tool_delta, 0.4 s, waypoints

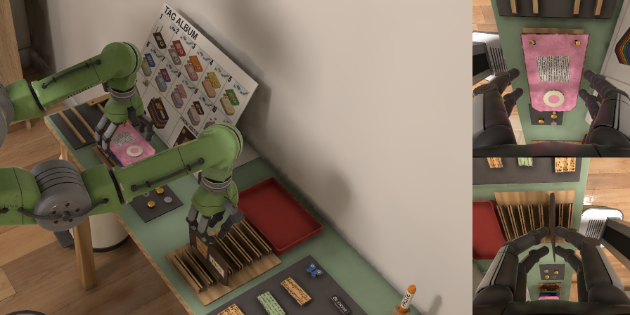R 33 1109 916, -1 100 0, -81 0 -59, 7, tips 19 -12 147, 18 12 147, -18 12 146, -18 -12 146. L -192 1173 1249, 0 100 0, 81 0 58, 101, tips 19 58 146, 18 -58 147, -18 -58 147, -18 58 147. Base. Camera 1239, 5 70 72, 100 -8 0

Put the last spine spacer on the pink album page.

R500500500500500500501t500500500i500500500m500500500r500500500 L518506472500500498497t500498500i500502500m500502500r500498500 B500500500
